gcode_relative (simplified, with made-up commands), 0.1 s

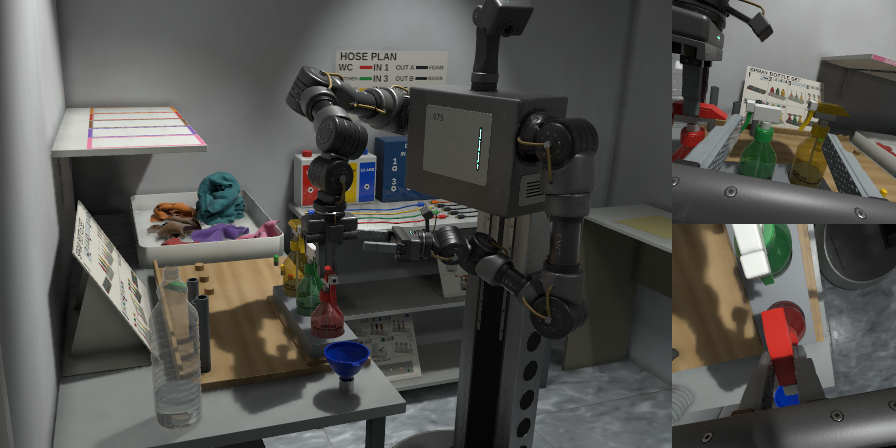R 527 37 200, 0 0 -100, -96 29 0, 21. L 371 -36 222, 88 -47 9, -47 -88 0, 86. Base. Camera 1287 1106 695, -56 -77 -29, -81 58 2

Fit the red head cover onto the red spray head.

T1 G91 G1 X-0.8 Y-0.6 Z-2.0 A0.0 B0.0 C0.0 S0.1
